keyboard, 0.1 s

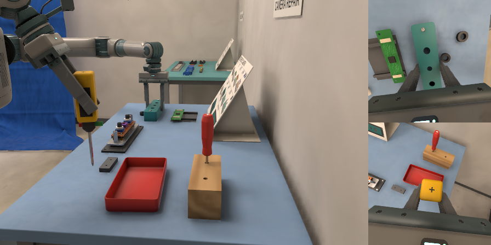R -206 170 688, 51 85 9, 16 0 -99, 42. L -136 369 1427, 0 100 0, -99 0 10, 56. Camera 402, 0 30 96, 100 0 0

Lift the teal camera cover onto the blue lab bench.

R> x10 L> f1 w1 z16
